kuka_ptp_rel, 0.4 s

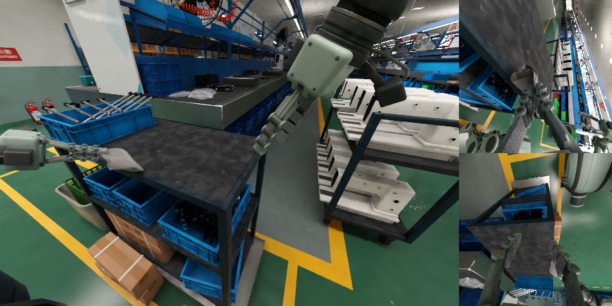R joints 112 25 -75 109 -71 82 -161, 431 79 1046, 14 39 -91, -94 33 0, 61. L joints 90 135 -91 107 -27 58 14, 334 546 945, 81 -43 -39, 35 -18 92, 4. Torso joints 291. Camera 150 39 1175, 78 37 -51, 43 -90 0

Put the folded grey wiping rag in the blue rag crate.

R: PTP_REL {A1 0.14, A2 -0.06, A3 0.10, A4 -0.21, A5 0.16, A6 0.15, A7 -0.07}
L: PTP_REL {A1 -9.21, A2 -5.27, A3 13.84, A4 -11.96, A5 -3.57, A6 19.33, A7 3.11}
L: GRIP(0.4)
SET_torso({t1 -1.8})
